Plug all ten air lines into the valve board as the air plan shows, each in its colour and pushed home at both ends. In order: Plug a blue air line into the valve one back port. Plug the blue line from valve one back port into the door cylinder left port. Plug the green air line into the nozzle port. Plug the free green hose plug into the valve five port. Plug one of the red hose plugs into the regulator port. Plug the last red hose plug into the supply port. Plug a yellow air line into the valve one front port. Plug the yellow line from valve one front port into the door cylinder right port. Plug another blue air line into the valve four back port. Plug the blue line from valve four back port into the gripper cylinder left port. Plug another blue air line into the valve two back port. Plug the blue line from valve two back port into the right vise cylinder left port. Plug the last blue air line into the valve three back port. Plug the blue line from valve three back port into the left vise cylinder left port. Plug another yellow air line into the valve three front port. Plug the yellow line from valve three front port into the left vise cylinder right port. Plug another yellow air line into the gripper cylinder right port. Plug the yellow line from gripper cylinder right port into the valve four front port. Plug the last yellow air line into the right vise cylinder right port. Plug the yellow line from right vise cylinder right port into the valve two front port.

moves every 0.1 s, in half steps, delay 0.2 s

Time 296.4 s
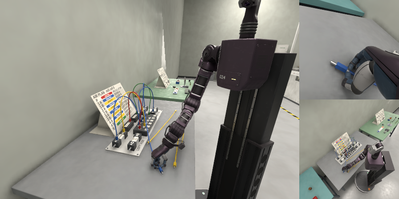C518 R515634395504598479403500477000t515529590i516546592m506537556r492534551l482533545e568578468

R501496498t501510495i502490494
R500490500t501512494i502489493m500501499l500501499
R497474503501500503500r500501499
R491460514504496508500i502489493
R478448529510492516500
R464444545516486522500r500501499
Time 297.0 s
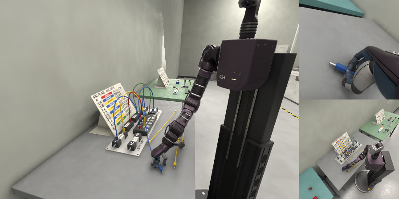C518 R515632396504598480403499477000t515530590i517545592m506538553r492535548l482534543e568578469

R453442558521484526500
R448444567524482529500e463478561
R445450572526482530500t502514493i503487492e460472565
R442460574526482530500t502511494i503489493
R438470572527484528500
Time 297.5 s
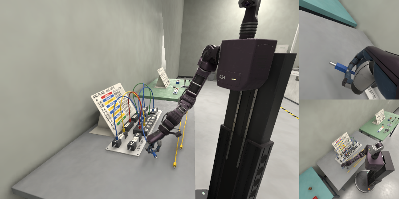C518 R505619408488599492407486466000t514530590i516545591m506538553r492536547l482535543e563575480

R439478570529486526500
R444482562532488525500
R450484551534490524500t502513493i503488492
R457482534537492523500t502511494i503489493
R465482522537492523500
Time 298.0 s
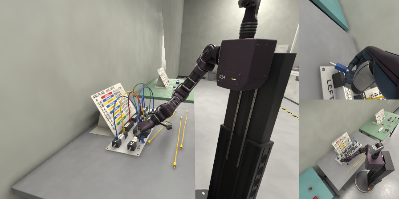C518 R490612426465593512417476449000t514530590i516545592m506538553r492536547l482535543e555569493

R473484512538494519500
R479488508539494515500
R482494503541494511500e476494477
R487500500541496509500e477494474
R488502498540496507500
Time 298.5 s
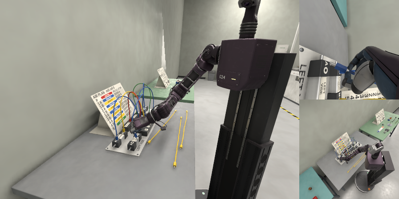C518 R480608433449578537425480437000t514530590i516545592m506538553r492536547l482535543e550566491

R490502499538496506500
R494502500530498506500
R498502499522498503500
hold
hold
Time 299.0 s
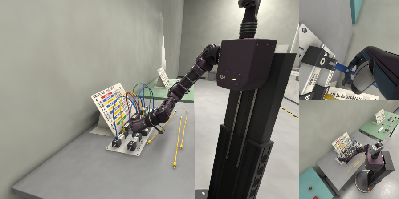C518 R477607434443559557428497430000t514530590i516545592m506538553r492536547l482535543e546566485

hold
R497504497
R492512497
R490518499
R490520499
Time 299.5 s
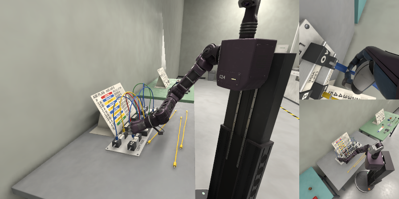C518 R476608434442556559428500430000t514530590i516545592m506538553r492536547l482535543e546566484

R494516500500498500500
R498510499
hold
R503502499
hold
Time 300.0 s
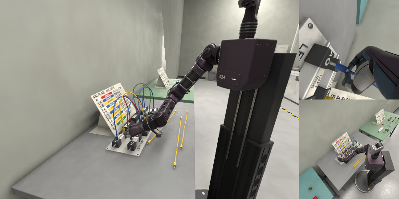C518 R474612434442556559429500430000t514530590i516545592m506538553r492536547l482535543e545566482

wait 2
R500500500
R500502500
R500506500
R501508498
R503506499
R503502497
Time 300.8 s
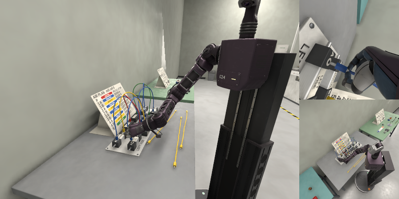C518 R474613434442556559429500430000t514530590i516545592m506538553r492536547l482535543e546566482

R508500496
R510500495
R513500494t502513493i503488492
R513500494t502515491i503486490
R513500492t503517490i504484489
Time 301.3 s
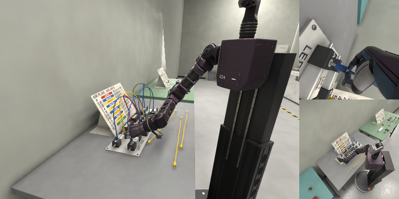C518 R475613434442556559429500430000t514530590i516545592m506538553r492536547l482535543e546567481

R513500492t503519488i504482486
R511502493t504521486i505480484
R506506496t504523484i505478482
hold
hold
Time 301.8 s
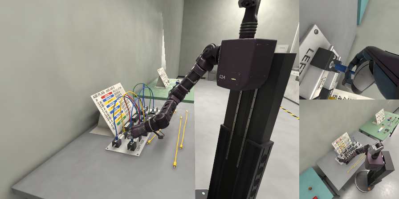C518 R477613432442556559429500430000t514531590i516545592m506538553r492536547l482535543e547567481

hold
R508506501t504525482i506476479
R512510502t505525481i507476478
R510514501
R504516499
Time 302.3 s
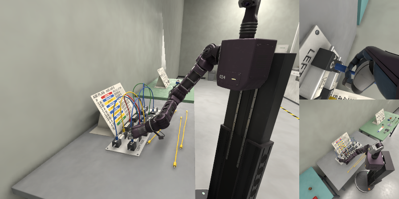C518 R478614433441556559429500430000t514532590i516546592m506538553r492536547l482535543e547567481

R504522499
R504524499
R504524499501500498500
hold
hold
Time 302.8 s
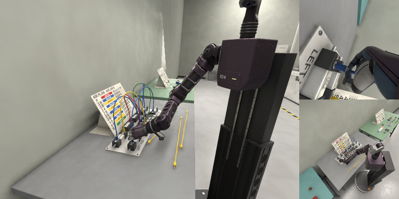C518 R478615433441556559429499430000t514532590i515546592m506538553r492536547l482535543e548568481

hold
R507510498
R507504498t503518488i504481486m500500502r500500501l500500501
R507502498t501504496i501496495m500499506r500499503l501499504
R506498500t500493501i499507499r500499505l500499504
Rt500491502i499509500r500499504l500499505
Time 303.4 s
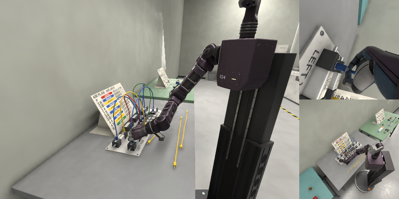C518 R478616433441556559429499430000t514532590i515546592m506538553r492536547l482535543e548568480

R505496497t500490502i499508500m500500502r500499504
R508490494t500495500m499500504r499500504l501499502
R516482490t500499499i500501500r499500504
R533470496501494496500i500499500r500500503l500500501
R553460507503486492500t500501500r500499501e503488554
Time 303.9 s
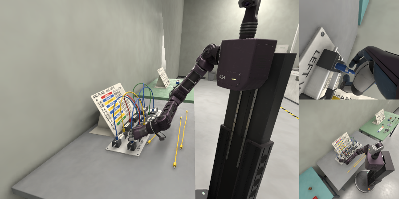C518 R479615432442556559429500430011t514523591i514556591m506537560r492534554l482533549e548568481

R568456529502478486500
R580458552504470482500r500500499
R581462567505466478500
R579466574505466478500
R575472579504468476500
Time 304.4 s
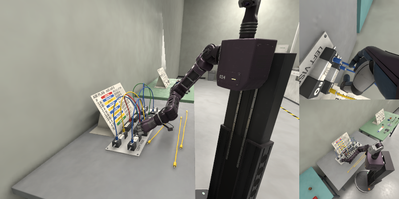C518 R491606437439560551439506421010t514524590i514556591m505537562r491534556l482533550e550564496

R571478584504468474500
R566482587507468473500
R563484590507468473500
R558488593507470473500
R557492597506470470500
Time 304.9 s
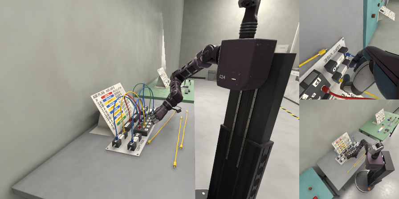C518 R509600456439570537466519408010t514524591i514556591m505537562r491534555l482533550e553543524

R554496598506470470500
R550498598507472471500
R547500600507472471500
R544500597507474473500
R536500577505478478500
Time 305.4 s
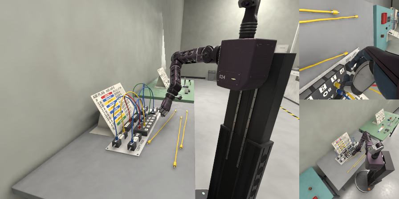C518 R523599479448581526496528404010t514524591i514556591m505537562r492534555l482533550e554510537

R524500554505484485500
R512500527503492491500
R503500509
hold
hold
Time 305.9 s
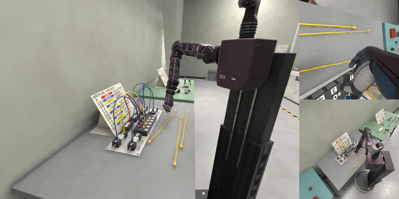C518 R530599495458588522516531406010t514524591i514556591m505537562r492534555l482533550e554494537

hold
B503497500
B513489502
B524480503
B530475504
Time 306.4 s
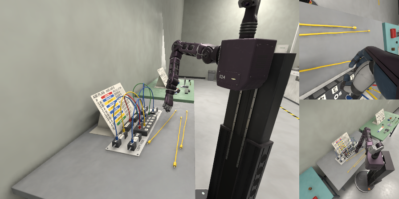C518 R530599496458588522516531406010t514524591i514556591m505537562r492534555l482533550e554494537

B527477503
B517485502
hold
hold
hold
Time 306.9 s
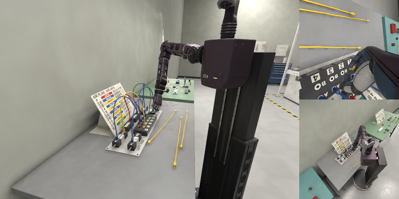C518 R511600500459589522518531407010t514524591i514556591m505537562r492534555l482533550e537494541

hold
hold
hold
hold
hold
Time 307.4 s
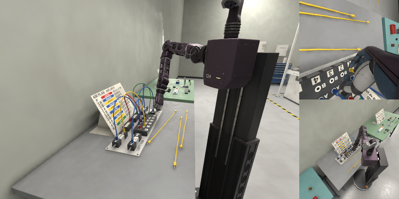C518 R514599500458588522517531407010t514524591i514556591m505537562r492534555l482533550e537494541

R509502511501494496500
R513508530503488492500
R526516555502480486500
R538520571504474480500
R548522585504468474500
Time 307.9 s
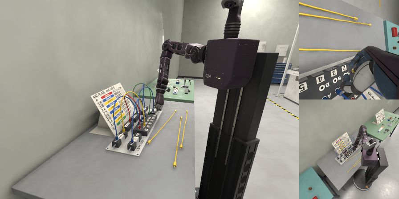C518 R516600503460589520523531408010t514524591i514556591m505537562r492534555l482533550e537493540

R551520588505468472500
R555520590507468473500
R555520588507468473500
R557524588507468473500
R561526590507466473500
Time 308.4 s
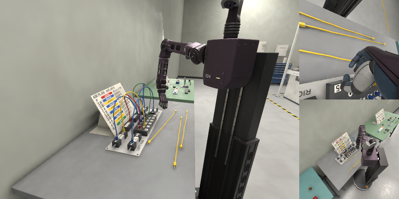C518 R528606524474595515552527419010t514524591i514556591m505537562r492534555l482533550e534492539

R563528590507466473500
R565532589507468473500
R568536588507468473500
R569538586506470475500
R572542583506470475500
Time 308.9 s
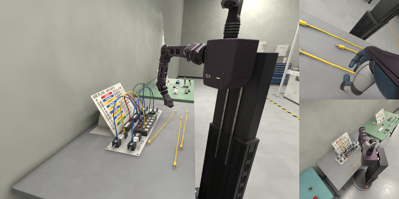C518 R543613546493599515577515438010t514524591i514556591m505537562r492534555l482533550e535501540

R570544574508472477500
R558538555506478483500
R541526537504486489500
R520514517
hold
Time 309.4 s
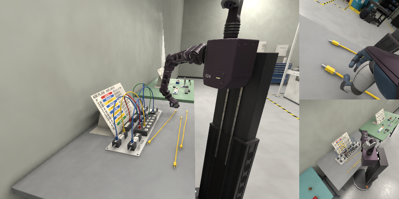C518 R560623565507598518590501457010t514524591i514556591m505537562r492534555l482533550e545517544

hold
R499500496
hold
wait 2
R497498497
hold
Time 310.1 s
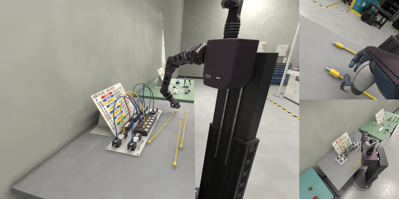C518 R561624566508598519591500459010t514524591i514556591m505537562r492534555l482533550e547520544

hold
hold
R502510501500498500500
R503520503
R504534506
R503540505
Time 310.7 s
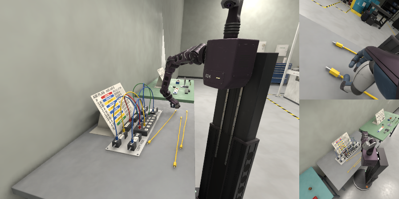C518 R561624566508598519591500459010t514524591i514556591m505537562r492534555l482533550e547521544

R503540503
R502530501
R501518498503500499500
R501510498
hold
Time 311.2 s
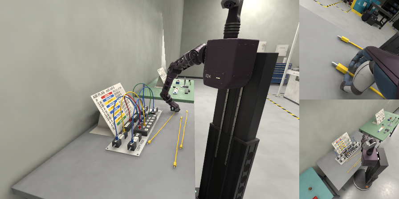C518 R562633568508598518591500459010t514524591i514556591m505537562r492534555l482533550e552532541

hold
hold
Rt500504500i500495500
hold
hold
Rt500502500i501495500
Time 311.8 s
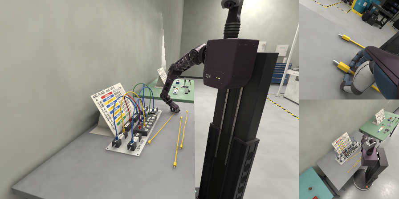C518 R562635568509598519591500460009t514524590i514555592m505537562r492534555l482533550e552534541

Ri501495500
Rt500499499i500498499
Rt501504498i501494497m500500498r500500498l501500498
Rt501508496i501492495m500500497
Rr500500497
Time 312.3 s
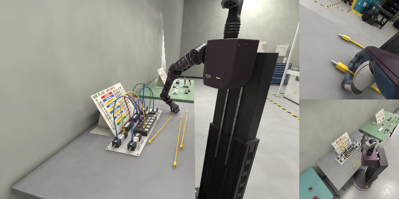C518 R562635568509598519591500460002t514528590i516549592m505537562r492534555l482533550e552534541

Rt500504499i500496499m500500497l501500498
Rt500503500i500497500r500500498
Rm500500497r500500498l500500498
Rt501504498i501496498r500500498l500500498
Rm500500497r500500498
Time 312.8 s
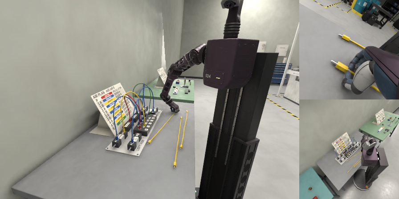C518 R562635568509598519591500460000t515529590i516547591m505537558r492534552l483533547e552534541

R499496497t501508497i502493497r500501498l500501498
R499492496t501511495i502490495
R497482495499500502500i501490494m500501498r500501498
R492468491497502503500t501511494i501489493l500501499
R482452477494506506500i502489494
